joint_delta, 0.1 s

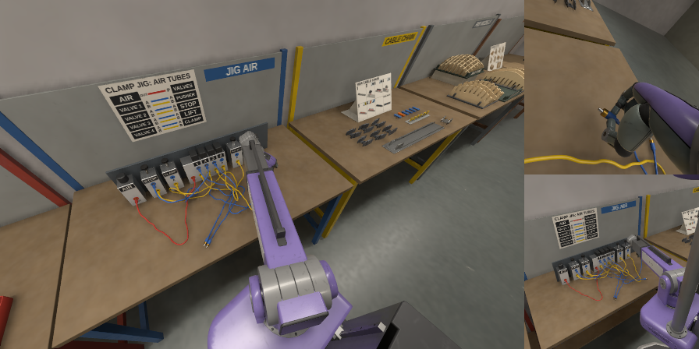R joints 29 85 149 -31 -94 121, 548 -390 99, 16 -7 -98, -83 -56 -10, 0, tips 17 36 104, 19 58 104, 7 32 71, -8 28 65, -17 31 57. Torso joints 708. Base. Camera 16 118 838, 51 -45 -73, -66 -75 0

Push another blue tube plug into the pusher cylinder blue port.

R469501471511577417501t502515491i504484489m500500500r500500498l501500500 B500500500
